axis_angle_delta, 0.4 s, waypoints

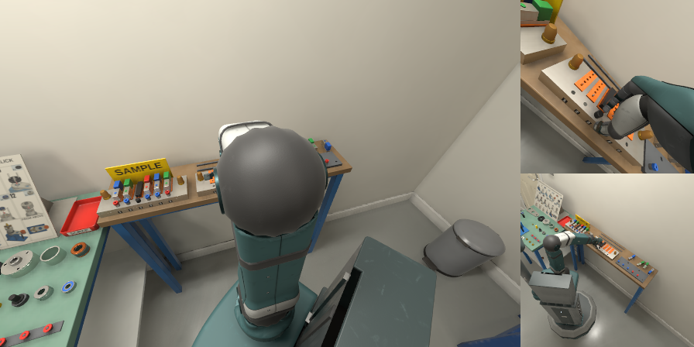R 393 -245 65, -2 -6 -100, 83 -55 2, 12, tips 15 29 124, 14 69 127, 6 44 74. Base. Head -53 44. Camera -11 107 599, 43 -57 -69, -80 -60 0

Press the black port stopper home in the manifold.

position: 0.6 -0.3 0.1; rotation: -0.55 0.26 0.79 37.8; gripper: 1.0; thumb: 0.0 0.1 0.0; index: 0.1 -0.4 -0.1; middle: 0.0 0.0 0.0
base: 0.0 0.0 0.0
